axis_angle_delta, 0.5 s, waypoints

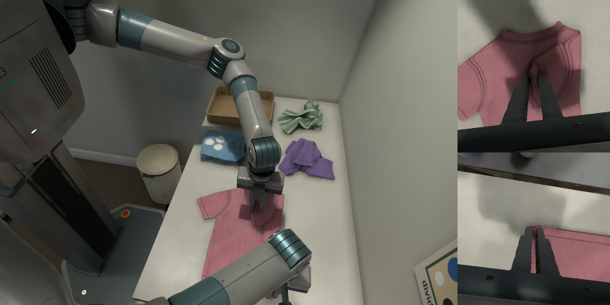R 699 -175 18, 0 0 -100, -100 -1 0, 7. L 625 66 25, 0 0 -100, 100 1 0, 18. Base. Camera 634 -385 772, -15 66 -74, 98 21 -1

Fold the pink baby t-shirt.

right position: -1.0 0.0 -0.1; rotation: -0.30 -0.81 -0.50 0.1; gripper: 3.2
left position: -0.8 -0.1 -0.1; rotation: -0.56 -0.37 -0.74 0.1; gripper: 3.2
base: 0.0 0.0 0.0
